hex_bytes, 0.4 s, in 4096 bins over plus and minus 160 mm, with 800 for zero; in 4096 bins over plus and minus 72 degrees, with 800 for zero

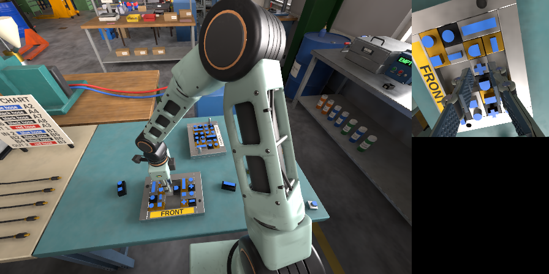R -158 626 325, 0 100 0, -11 0 99, 27. Base. Camera 702, 0 72 69, 100 0 0

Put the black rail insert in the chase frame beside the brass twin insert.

4328256EE8018038AFCD2800800800
